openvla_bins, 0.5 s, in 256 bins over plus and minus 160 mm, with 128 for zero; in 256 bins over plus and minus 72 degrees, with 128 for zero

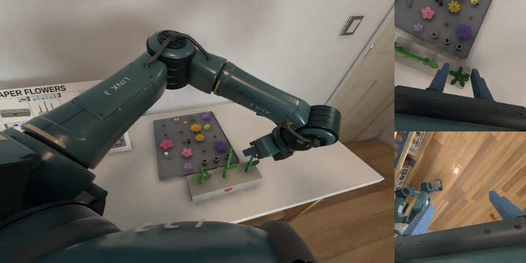R 575 246 45, 0 72 70, 90 30 -31, 110. L 175 56 476, -23 32 92, 89 -32 33, 44. Base. Head 26 44. Camera 1357, 0 -72 -70

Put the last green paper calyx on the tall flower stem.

128 128 128 128 128 128 255 121 118 134 128 128 128 119 128 128 128 128 128
